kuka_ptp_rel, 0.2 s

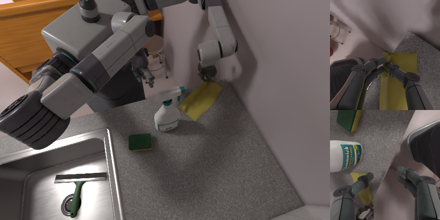R joints 138 35 -94 123 -72 93 106, 380 -74 1041, 24 -9 -97, -91 32 -26, 51, tips 0 -34 145, 12 34 147, -12 33 147. L joints 124 28 -107 86 -86 96 39, 601 142 944, 8 31 -95, 97 -26 0, 0, tips 0 8 147, 12 -6 147, -12 -6 147. Torso joints 161. Camera 663 -423 1602, -23 41 -88, 88 47 -1

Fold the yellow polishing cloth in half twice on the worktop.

L: PTP_REL {A1 -0.48, A2 0.22, A3 -0.24, A4 0.59, A5 -0.39, A6 -0.52, A7 0.47}
